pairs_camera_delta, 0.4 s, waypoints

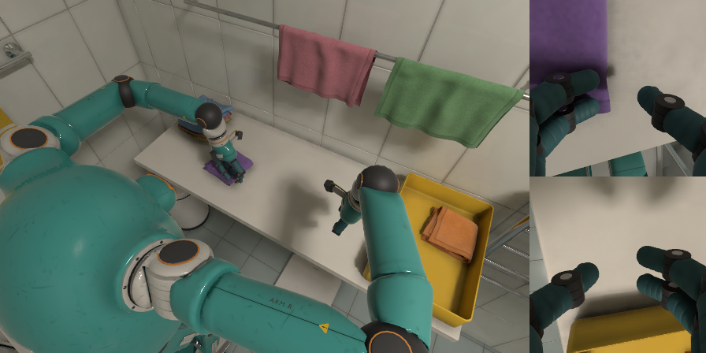R 198 106 769, -4 39 92, 55 -76 34, 28, tips 0 -23 146, 12 22 147, -12 22 147. L -98 -2 971, 22 69 69, 71 37 -60, 28, tips 0 24 146, 12 -22 147, -12 -21 147. Base. Camera 1667, -2 -61 -79

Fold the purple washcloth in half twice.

R: position x=+0 y=+0 z=+0 thumb thumb_x=+0 thumb_y=+0 thumb_z=+0 index index_x=+0 index_y=+0 index_z=+0 middle middle_x=+0 middle_y=+0 middle_z=+0 | L: position x=-15 y=-9 z=+9 grip=+1 thumb thumb_x=+0 thumb_y=+0 thumb_z=+0 index index_x=+0 index_y=-2 index_z=+0 middle middle_x=+0 middle_y=-2 middle_z=+0 | base forward=+0 left=+0 turn_left=+0.0
